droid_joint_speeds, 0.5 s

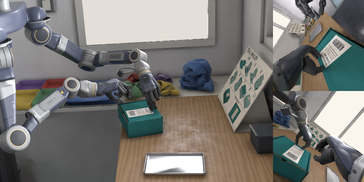R joints 49 28 -95 112 -19 -43 46, 500 18 174, 58 27 -77, 69 33 64, 18, tips 15 30 125, 23 63 125, 6 64 125, -10 40 66, -21 39 60. L joints 38 55 -66 70 76 -62 -65, 599 139 90, 27 0 -96, -24 97 -7, 31, tips 15 -24 124, 24 -70 125, 6 -70 125, -10 -40 66, -21 -39 59. Torso joints 619. Base. Camera 830 -1602 810, -16 93 -34, 99 15 -6

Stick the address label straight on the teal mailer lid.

[0.00, 0.00, -0.01, 0.00, 0.00, 0.00, 0.00, 0.81, 0.000, 0.000, 0.000, 0.000, 0.000, 0.000, 0.000, 0.000, 0.000, 0.000, 0.000, 0.000, 0.000, 0.000, 0.000, 0.12, -0.09, -0.08, 0.34, -0.23, 0.00, 0.36, 0.66, 0.000, -0.003, -0.001, 0.000, 0.000, 0.000, 0.000, 0.000, 0.000, 0.000, 0.000, 0.000, 0.000, 0.000, 0.000, 0.000, 0.000, 0.000, 0.000]
